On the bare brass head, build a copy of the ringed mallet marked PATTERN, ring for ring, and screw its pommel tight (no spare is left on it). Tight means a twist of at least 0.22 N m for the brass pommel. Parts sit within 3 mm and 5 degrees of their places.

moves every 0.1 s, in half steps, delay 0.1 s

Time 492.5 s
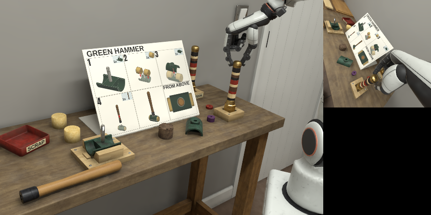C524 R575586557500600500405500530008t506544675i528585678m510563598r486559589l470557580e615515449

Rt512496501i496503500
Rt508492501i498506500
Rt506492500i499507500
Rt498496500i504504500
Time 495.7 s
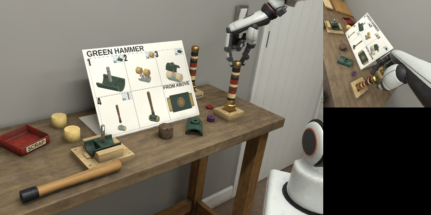C524 R575586556500600500405500531001t501548676i540579678m510563598r486559589l470557580e615515448

Rt514507499i493491496
Rt515507498i492491495
Rt516508498i491491496
Rt517508498i492491496
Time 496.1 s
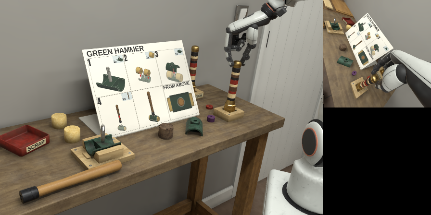C524 R575586556500600500405500531005t503546676i536582678m510563598r486559589l470557580e615515448

Rt519509498i493490496
Rt519510498i494489496
Rt518511498i496489496
Rt511497501i496502500
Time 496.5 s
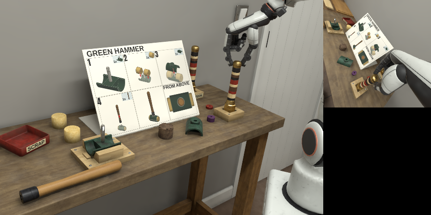C524 R575586556500600500405500530011t509542676i525586678m510563598r486559589l470557580e615515449

Rt509494501i499505500
Rt506493501i501506500
Rt497497500i506503500
Rt487502500i512498500
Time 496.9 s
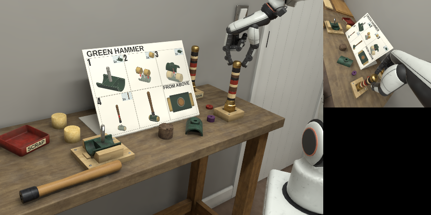C524 R575586556500600500405500531019t520537677i522591678m510563598r486559589l470557580e615515448

Rt482508500i516493500
Rt484510500i514491500
Rt494510499i506491499
Rt504511499i497489498
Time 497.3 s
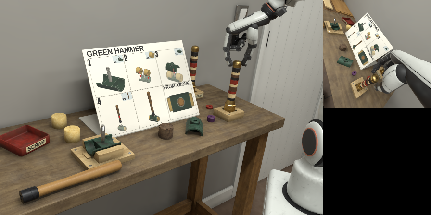C524 R575586556500600500405500531010t501542677i541585678m510563598r486559589l470557580e615515448

Rt511513499i493487497
Rt513508500
Ri494491497
Rt513507499i493491496
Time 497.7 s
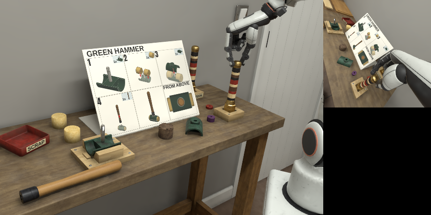C524 R575586556500600500405500531002t502548677i540580678m510563598r486559589l470557580e615515448

Rt514507498i492491495
Rt516507498i492491495
Rt517508498i492491495
Rt518508498i492491496
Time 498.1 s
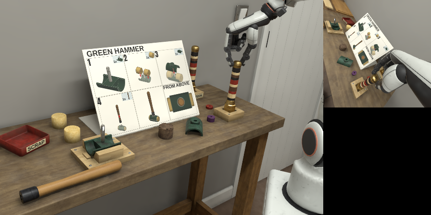C524 R575586556500600500405500531005t503546675i534583678m510563598r486559589l470557580e615515448

Rt518509498i493490496
R500496496t519509498i495489496
Rt513495501i496502500
Rt509491502i498506501
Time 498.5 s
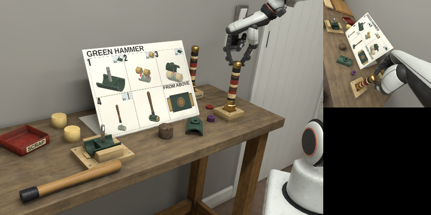C524 R575586557500600501405500530006t511546675i523584677m510563598r486559589l470557580e615515449

Rt507491502i499508501
Rt499496500i503505500
Rt490500500i510501500
Rt484506500i516495500
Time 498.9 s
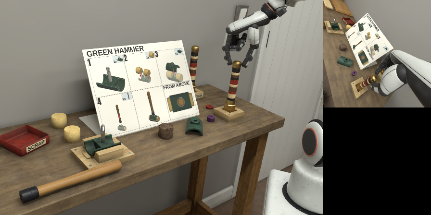C524 R575586556500600500405500531020t519536677i523591678m510563598r486559589l470557580e615515448

Rt483510500i516491500
Rt490510500i509490500
Rt500511499i500490498
Rt509512499i494488497
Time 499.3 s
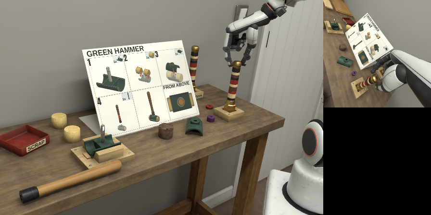C524 R575586556500600500405500531007t500544677i542583678m510563598r486559589l470557580e615515448

Rt511513499i492487496
Rt512508500i494490497
Rt513507500i494491497
Rt514507499i493492496
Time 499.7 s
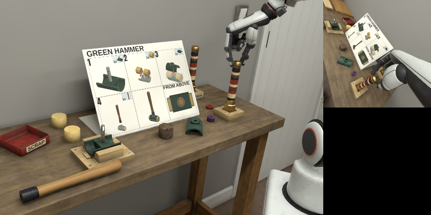C524 R575586556500600500405500531002t501548677i539580678m510563598r486559589l470557580e615515448

Rt515508498i492492495
Rt517508498i492491495
Rt518508498i492491496
Rt518508498i493490496
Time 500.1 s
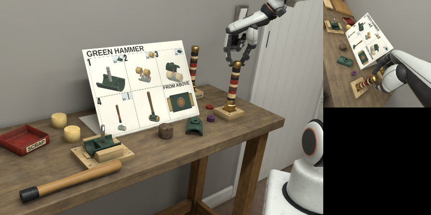C524 R575586557500600501405500531006t505546676i532584678m510563598r486559589l470557580e615515448

Rt519509498i495490496
Ri497489497
Rt511493501i498504500
Rt509490502i499508501
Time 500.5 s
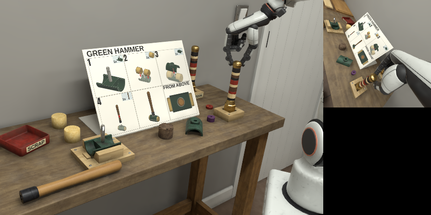C524 R575586557500600501405500530006t512546675i523584677m510563598r486559589l470557580e615515449

Rt506492501i501508500
Rt494498500i506503500
Rt486503500i514497500
Rt482508500i517492500
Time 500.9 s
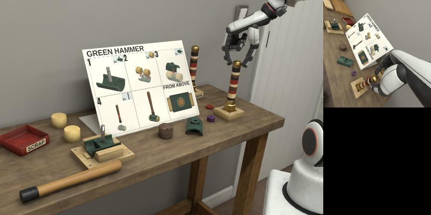C524 R575586556500600500405500531020t518536677i525592678m510563598r486559589l470557580e615515448

Rt487510500i513490500
Rt496511499i503491499
Rt506512499i496489498
Rt510513499i492487497
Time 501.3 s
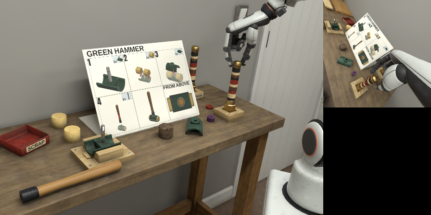C524 R575586556500600500405500531005t500546677i542581678m510563598r486559589l470557580e615515448

Rt512508500i493490497
Rt513508500
Rt514508499i494491496
Rt515508499i493492496
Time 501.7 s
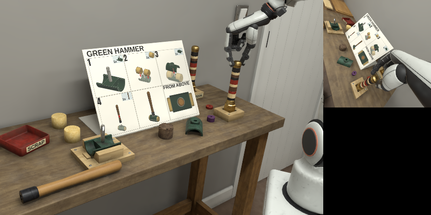C524 R575586556500600500405500531003t502547677i538580678m510563598r486559589l470557580e615515448

Rt517508498i492492495
Rt517508498i492491496
Rt518508498i492490496
Rt518509498i493490496
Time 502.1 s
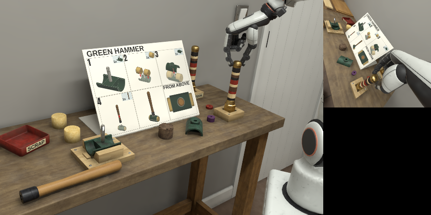C524 R575586557500600500405500531007t506545675i531584678m510563598r486559589l470557580e615515449

Rt518510498
Rt512495501i497503500
Rt509491501i499507500
Rt507491501i499508501
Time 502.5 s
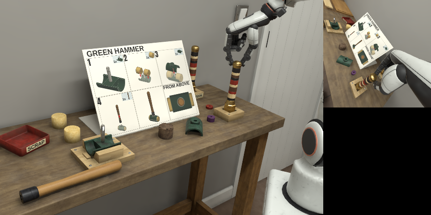C524 R575586557500600501405500531008t513544675i523585677m510563598r486559589l470557580e615515449

Rt498497500i504504500
Rt489501500i511499500
Rt483507500i517494500
Rt484510500i515491500
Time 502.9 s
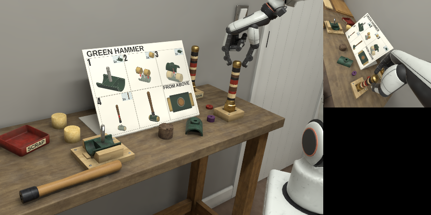C524 R575586556500600500405500531020t515536676i528591678m510563598r486559589l470557580e615515448

Rt492510500i507491500
Rt502511499i498489498
Rt509513499i493487497
Rt511513499i493488496
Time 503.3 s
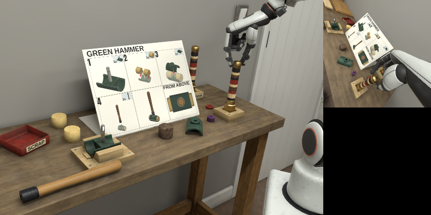C524 R575586556500600500405500531003t500547676i541580678m510563598r486559589l470557580e615515448

Rt512508500i494491497
hold
Rt513508499i494491496
Rt513508499i494491496
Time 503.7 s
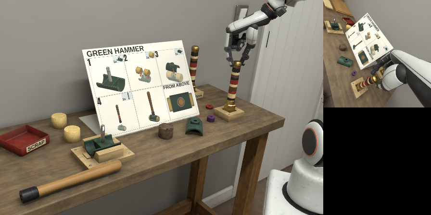C524 R575586556500600500405500531003t502547677i539580678m510563598r486559589l470557580e615515448

R500500500t514508499i494491496
Rt514508499i494491496
Rt515508499
Rt515508499i495491496
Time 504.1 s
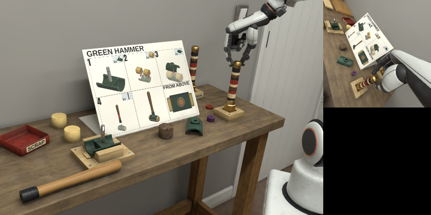C524 R575586557500600500405500531005t503546676i535582678m510563598r486559589l470557580e615515448

hold
Rt504495501i501503500
Rt502493501i503505500
Rt501494501i503504500
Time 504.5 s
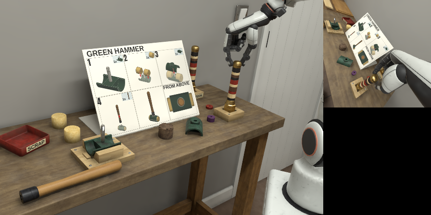C524 R575586557500600501405500530007t505545676i532585678m510563598r486559589l470557580e615515449

Rt496499500i504500500
Rt494504500i507496500
Rt493506500i508494500
Rt495507500i504494500
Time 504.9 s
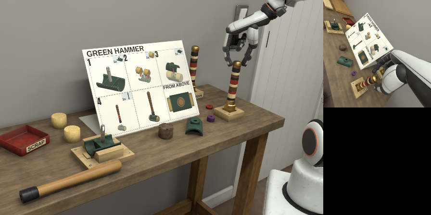C524 R575586556500600500405500531013t503540677i538587678m510563598r486559589l470557580e615515448

Rt502508500i499493499
Rt508511499i493489497
Rt511512499i492488496
Rt512508500i494490497
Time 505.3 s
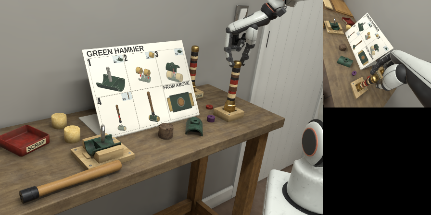C524 R575586556500600500405500531001t501548677i541579678m510563598r486559589l470557580e615515448

Ri495491497
Rt512507500
Rt512507499
Rt513507499i495491496
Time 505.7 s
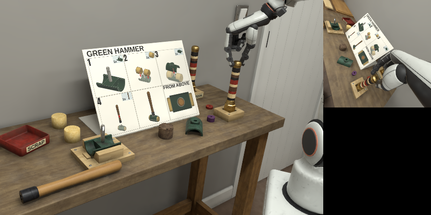C524 R575586556500600500405500531002t502548676i539580678m510563598r486559589l470557580e615515448

hold
hold
Rt513508500i495491497
hold
Rt501498501i500501500
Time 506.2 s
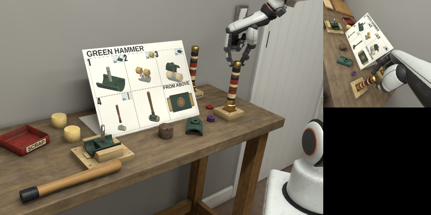C524 R575586557500600500405500531004t503547676i536582678m510563598r486559589l470557580e615515449

Rt499495500i503503499
Ri504503499
Rt498498500i503501500
Rt497501500i503499500
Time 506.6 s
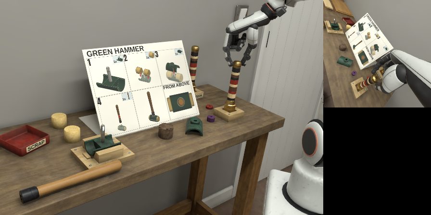C524 R575586556500600500405500531010t502543676i539585677m510563598r486559589l470557580e615515448

Rt497503500i503497500
Rt498503500
Rt501505500i499496499
Rt506509500i495491498
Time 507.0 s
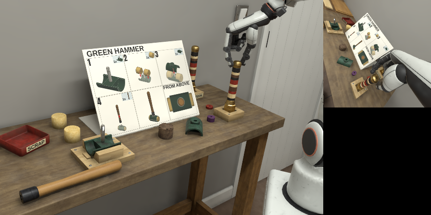C524 R575586556500600500405500531006t499546676i543582678m510563598r486559589l470557580e615515448

Rt511512499i493488497
Rt513508500
Ri494491497
hold
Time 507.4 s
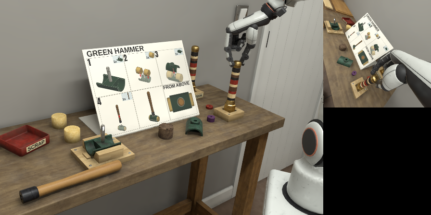C524 R575586556500600500405500531001t502548676i540579678m510563598r486559589l470557580e615515448

R501500498
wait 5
Rt510511499i495489496
Rt506506500i498493498
Rt501499500i502500499
Rt499496500i504503500
Rt502494500i500506500
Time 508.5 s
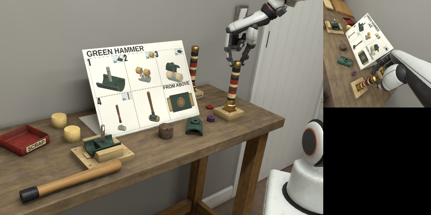C524 R575586556500600500405500531002t501548676i540580678m510563598r486559589l470557580e615515448

Rt508491500i492508500
Rt515491500i486509500
Rt516493500i484506500
Rt498502500i501500500
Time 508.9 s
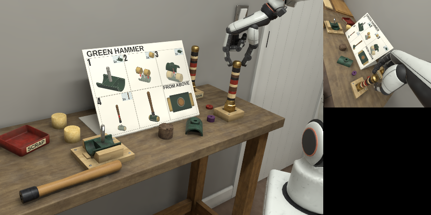C524 R575586556500600500405500531016t510539676i532590678m510563598r486559589l470557580e615515448

Rt503502500i497503500m499499505r500499502l500499502
Rt506501500i496503500m499499507r500498504l501498504
Rt508504500i492504500r500499504l500499504
Rt504501500i496498500
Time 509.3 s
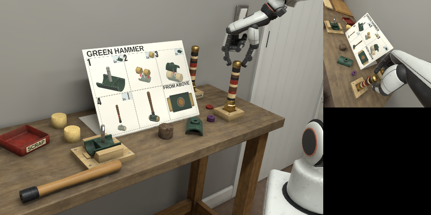C524 R575586556500600500405500531019t517538676i525594678m509562603r486557591l470556582e615515448

Ri499496500l500500501
Rt502500500i500495500
Ri500495500
Ri500495500
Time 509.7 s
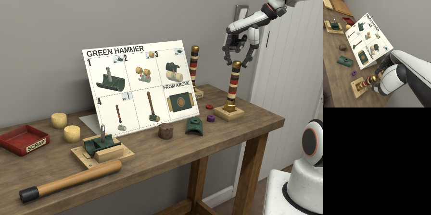C524 R575586556500600500405500531018t520537677i522592678m509561605r486557593l470555584e615515448

Ri500494500
Rt501510498i501492498m500500499r500500499l500500499
Rt503523494i503481493m500500496r500500496l500501497
Rt504534489i505471488m500500495l501501496
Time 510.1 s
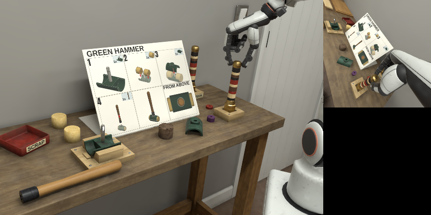C524 R575586556500600500405500531016t520538677i522588678m509562604r486557593l470555584e615515448

Rt504534489i505470488m500500495r500500496l501501496
Rm500500495r500500496l501501497
Rm500500496r500500496l500501497
Rm500500496r500501496l500501497
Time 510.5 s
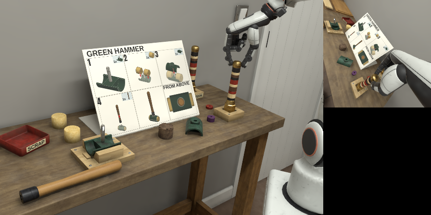C524 R575586556500600500405500531014t520539676i522587678m509562598r486557587l470557579e615515448

Rt503525493i504477492m500500496r500501496l500501497
Rt503518496i503485495m500500496r500501496l500501497
R499498497500502500500t502516497i502487496m500500496r499501496l500501497
R499498497500506500500i502486496m500501496l500501497
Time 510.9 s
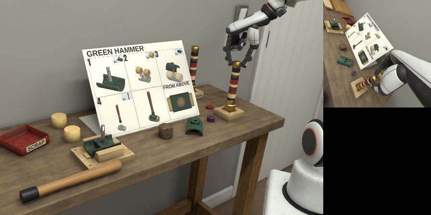C524 R575586556500600500405500531015t520539676i522588678m509562593r486558582l470559575e615515448

R499498497500508500500t502516496m500501497r499502498l500501498
R499498497500508500500t503519495i503482495m500501498
R500498500500508500500t504520495i503482494r500502499
R500498500500508500500t504523494i503478493
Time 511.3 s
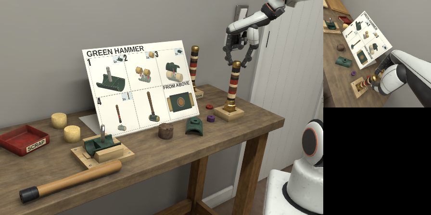C524 R575586556500600500407500536015t519539677i522588678m509564589r486560580l469560572e616515447

R501498498500508500500t505525493i504476492
R501498498502508501500i503476492
R499498497502508501500t505521494i502481493
R499498497500508500500t505516496i501486495r499501499
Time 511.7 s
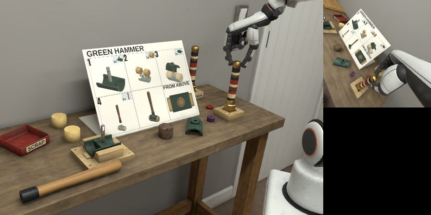C524 R575586556500600500409500542015t519540677i522588678m509564589r486561579l469560572e616514445

R498498499500508500500t506519495i503482494
R500498500500508500500t507523494i504479493r500501500
R499498497500508500500t507526493i504476492
R499498497500508500500t507529491i504473490
